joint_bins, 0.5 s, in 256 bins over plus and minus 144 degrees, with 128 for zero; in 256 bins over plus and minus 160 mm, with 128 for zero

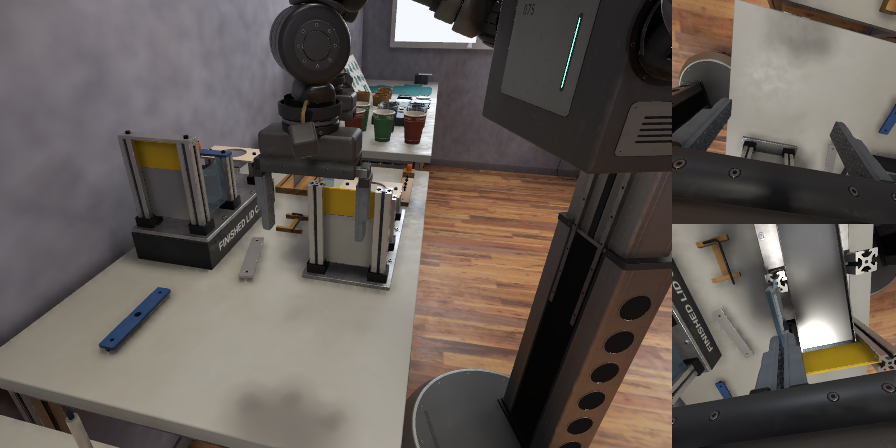R joints 111 19 -113 114 -68 12 112, 470 -135 1048, 0 0 -100, -95 32 0, 3. L joints 117 27 -121 108 -65 17 60, 510 214 1067, 0 0 -100, 95 -32 0, 110. Torso joints 805. Base. Camera 519 652 1301, -8 -88 -47, -100 8 1

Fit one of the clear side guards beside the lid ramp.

127 126 128 126 128 127 128 0 128 128 128 128 128 128 128 255 128 128 128 128
